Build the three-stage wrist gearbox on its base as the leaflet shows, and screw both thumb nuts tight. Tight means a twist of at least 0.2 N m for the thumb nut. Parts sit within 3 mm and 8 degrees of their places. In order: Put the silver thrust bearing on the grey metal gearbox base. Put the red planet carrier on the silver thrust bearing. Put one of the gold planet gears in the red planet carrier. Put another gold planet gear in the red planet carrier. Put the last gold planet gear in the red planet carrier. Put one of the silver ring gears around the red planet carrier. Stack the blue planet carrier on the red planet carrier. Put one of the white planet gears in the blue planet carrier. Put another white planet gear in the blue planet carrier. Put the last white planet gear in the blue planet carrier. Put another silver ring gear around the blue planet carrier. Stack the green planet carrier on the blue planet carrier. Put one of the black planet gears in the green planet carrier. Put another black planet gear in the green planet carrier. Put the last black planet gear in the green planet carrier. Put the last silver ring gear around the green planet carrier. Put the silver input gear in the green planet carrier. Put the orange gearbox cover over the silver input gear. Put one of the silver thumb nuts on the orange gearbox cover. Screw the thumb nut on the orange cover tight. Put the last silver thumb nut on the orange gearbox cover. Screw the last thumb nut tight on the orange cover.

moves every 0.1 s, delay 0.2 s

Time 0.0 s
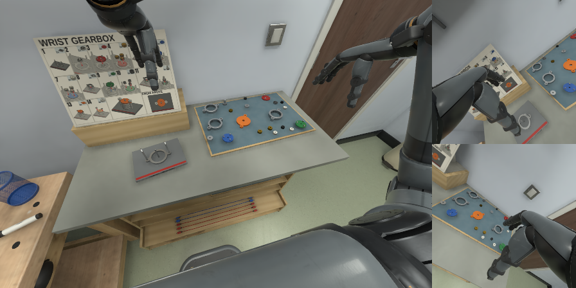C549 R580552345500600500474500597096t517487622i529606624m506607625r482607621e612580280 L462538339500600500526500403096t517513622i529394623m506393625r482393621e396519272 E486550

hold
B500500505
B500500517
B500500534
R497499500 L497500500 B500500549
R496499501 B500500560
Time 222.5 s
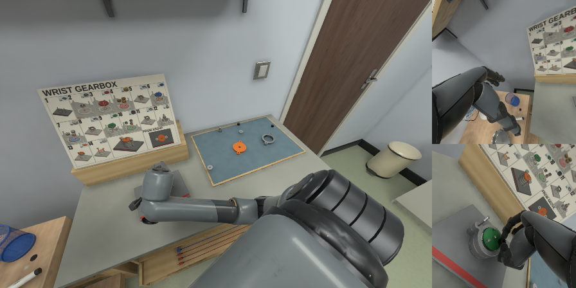C544 R447632329508598519442489581002t517532608i525557609m506545563r486543557e541619295 L390540277500600500589500454096t517513622i529394623m506393625r482393621e386523187 E462545

hold
hold
Rt501502499i500498499
Rt500499500i500501500
hold
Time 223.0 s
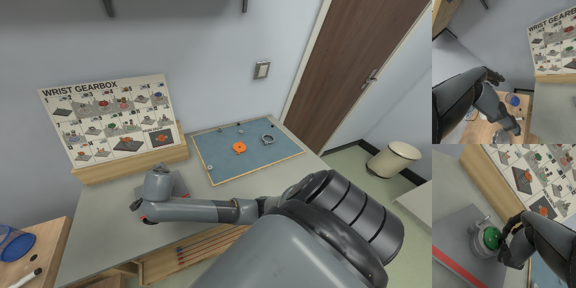C544 R447633329508598519442489581002t517532607i525557609m506545563r486543557e542619295 L390540277500600500589500454096t517513622i529394623m506393625r482393621e386523187 E462545

Rt500498500i500502500
Rt500498500i500502500
Rt500496500i500504500
Ri500505500m500499505r500498504
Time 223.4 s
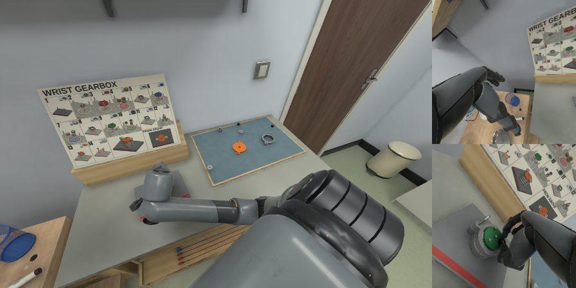C544 R447633329508598519442489581005t517530608i525559609m506545563r486543557e542619295 L390540277500600500589500454096t517513622i529394623m506393625r482393621e386523187 E462545

Rt500499500m500498507r500497506
Ri500503500m500498508r500498507
Rt501501500m500500506r500499506
R500493500m500501505r500500504e497498505
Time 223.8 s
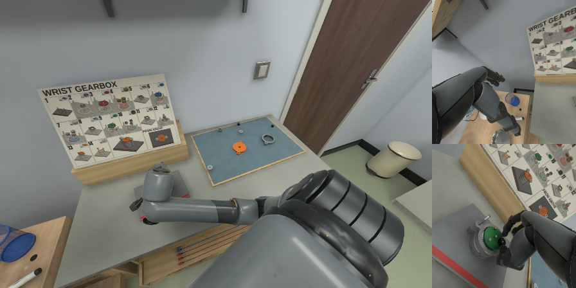C544 R447633329508598519442489581009t517527608i525564609m506543568r487541561e542619295 L390540277500600500589500454096t517513622i529394623m506393625r482393621e386523187 E462545

R500482500
R501476502500501500500r500500501
R502476503499504500500r500500501
R508480510498507501500
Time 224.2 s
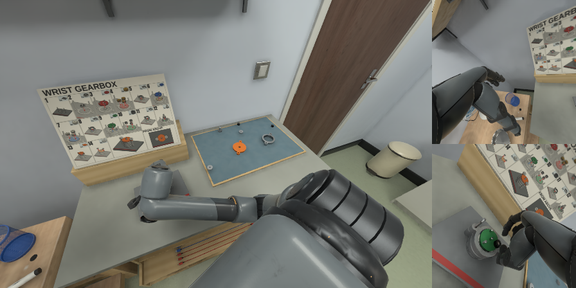C544 R447628329508598519442489581009t517528608i526565609m506544574r487540566e541619296 L390540277500600500589500454096t517513622i529394623m506393625r482393621e386523187 E462545

R516485521498509502500
R524493531498511503500
R530499537498512503500
R532503539498512503500e518498503
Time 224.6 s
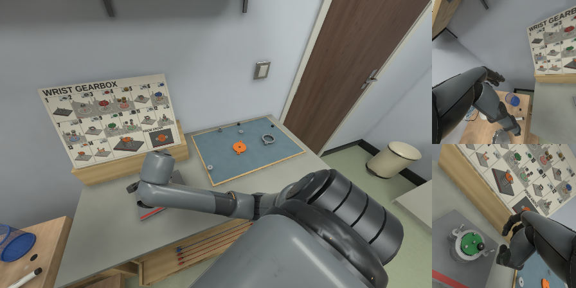C544 R451620334508598516450490586009t518528608i526565609m506544574r487540567e538618297 L390540278500600500589500454096t517513622i529394623m506393625r482393621e386523187 E462545

R532505539499512503500
R531505539499512503500
R531505539499513503500
R531505539499513504500
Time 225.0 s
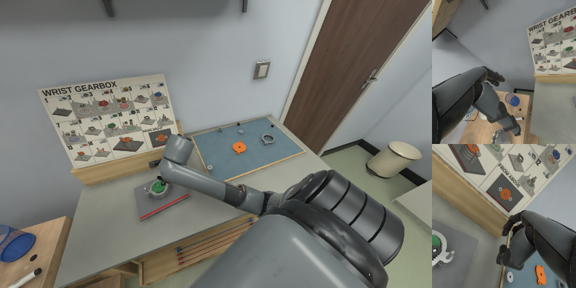C544 R465621353506599511469491595009t518528608i526565609m506544574r487540567e545618298 L390540277500600500589500454096t517513622i529394623m506393625r482393621e385523187 E462545

R531506539499514504500
R531506539500514504500e508497504
R532505539500514504500e508496506
R532505539500514504500
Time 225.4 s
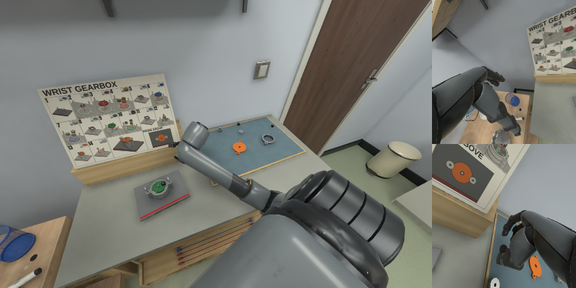C544 R478624370501600508490492599009t518528608i526565609m506544574r487540567e549618298 L390540277500600500589500454096t517513622i529394623m506393625r482393621e386523187 E462545

R531505538500514504500
R531505538501514504500
R531505539501514504500
R531505539501513504500
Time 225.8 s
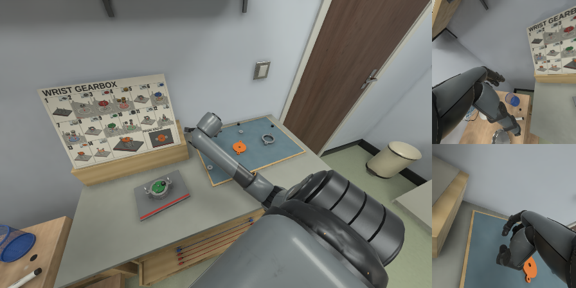C544 R492626388496600507512493599009t518528608i526565609m506544574r487540567e550616300 L390540277500600500589500454096t517513622i529394623m506393625r482393621e386523187 E462545

R531505539501513504500e501492513
R532506538502514504500e501491514
R531505538502514504500e498491515
R531505538502513504500e497490517
